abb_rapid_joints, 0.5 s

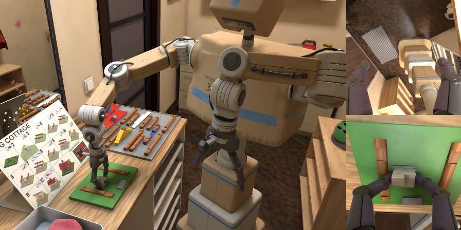R joints 74 29 -103 57 -65 -1 -87, 446 -331 44, -1 0 -100, -89 -45 1, 33, tips 0 -24 145, 0 25 146. L joints 118 19 -101 101 -84 25 -99, 375 163 338, 0 0 -100, 0 -100 0, 126, tips 0 75 146, 0 -74 147. Torso joints 585. Base. Camera 908 480 841, -65 -60 -48, -69 72 3
T_ROB_R: MoveAbsJ [74.1,28.9,-103.1,57.1,-65.2,-0.5,-87.4], vmax, fine, tool0;
T_ROB_R: g_MoveTo 33.0;
T_ROB_R: Set_thumb [0.0,-24.3,145.3];
T_ROB_R: Set_index [0.0,25.3,146.4];
T_ROB_L: MoveAbsJ [118.3,19.0,-100.7,101.3,-83.5,25.4,-98.7], vmax, fine, tool0;
T_ROB_L: g_MoveTo 126.1;
T_ROB_L: Set_thumb [0.0,74.6,146.0];
T_ROB_L: Set_index [0.0,-74.0,146.5];
Set_torso [584.6];
Set_base [0.0,0.0,0.0];

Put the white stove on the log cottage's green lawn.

T_ROB_R: g_MoveTo 52.5;
T_ROB_R: Set_thumb [0.0,-35.4,145.5];
T_ROB_R: Set_index [0.0,35.0,146.7];
Set_base [0.1,0.1,0.0];
